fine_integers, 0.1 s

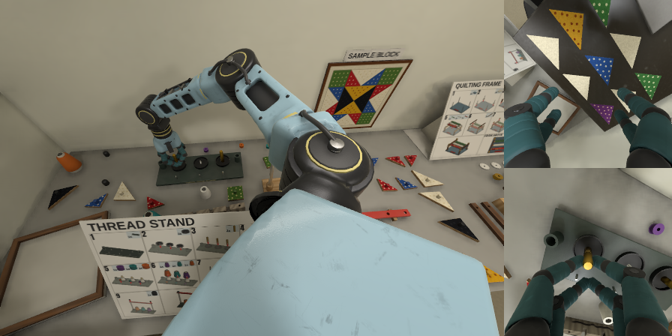R 551 -366 69, 0 0 -100, -56 -83 0, 7, tips 19 -11 130, 19 12 130, -19 5 130, -19 -4 130. L 434 316 313, 0 0 -100, 13 99 0, 80, tips 18 48 131, 19 -48 131, -19 -49 131, -19 48 131. Base. Head -64 52. Camera 87 -67 633, 27 -55 -79, -90 -44 0
55107,-36557,6909,-30020,9244,66,672,1909,-1131,12984,1857,1161,12975,-1857,532,13028,-1857,-405,13033,43412,31614,31280,1992,31337,-37,8043,1815,4818,13077,1857,-4845,13094,-1857,-4852,13099,-1857,4838,13118,0,0,0,-11108,9102

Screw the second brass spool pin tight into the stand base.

55446,-36318,6951,-28840,12609,-17,0,1930,1173,11689,1757,-2327,10483,-1857,-2842,10353,-1857,3050,10231,43407,31608,31282,1991,31340,-16,8096,1816,4840,13075,1857,-4843,13088,-1857,-4849,13092,-1857,4836,13109,-9,-1,4,-11105,9103
